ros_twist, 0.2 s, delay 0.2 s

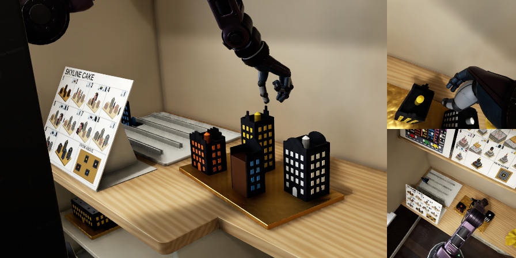R 127 -686 212, 9 -2 -100, -18 -98 0, 22, tips 13 22 105, 20 57 106, 5 57 105, -8 34 56, -18 33 50. Base. Camera -722 -57 486, 86 -41 -31, -45 -89 -8

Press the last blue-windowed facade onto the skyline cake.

twist: {linear: {x: -0.009, y: 0.000, z: 0.001}, angular: {x: 0.00, y: -0.01, z: 0.00}}
gripper: {position: 0.022}
thumb: {thumb_x: 0.000, thumb_y: 0.000, thumb_z: 0.000}
index: {index_x: 0.000, index_y: 0.000, index_z: 0.000}
middle: {middle_x: 0.000, middle_y: 0.000, middle_z: 0.000}
ring: {ring_x: 0.000, ring_y: 0.000, ring_z: 0.000}
little: {little_x: 0.000, little_y: 0.000, little_z: 0.000}
cmd_vel: {linear: {x: 0.073, y: 0.000}, angular: {z: 0.07}}
